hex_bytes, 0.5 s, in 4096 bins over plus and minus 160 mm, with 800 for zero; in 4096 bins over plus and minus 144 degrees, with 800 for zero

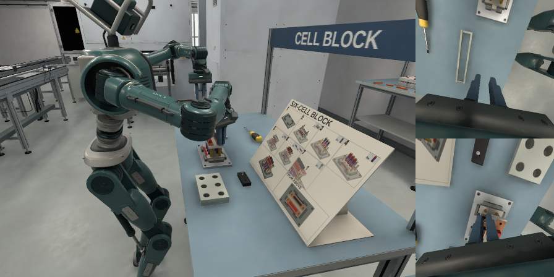R 51 387 815, 0 100 0, -76 0 -65, 8. L -39 283 1121, 0 100 0, -98 0 -18, 20. Base. Camera 484, 0 42 91, 100 1 0

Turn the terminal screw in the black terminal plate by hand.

7E5836802802803B89FFE800800800800800800D16800800800
